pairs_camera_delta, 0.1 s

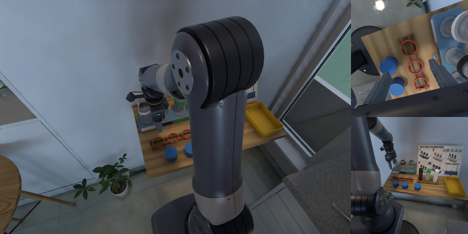R -75 20 705, 0 65 76, -29 -73 62, 74. Base. Head -17 50. Camera 719, 0 -65 -76

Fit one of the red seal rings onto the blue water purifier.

position x=-1 y=+22 z=+24 | base forward=+0 left=+0 turn_left=+0.0
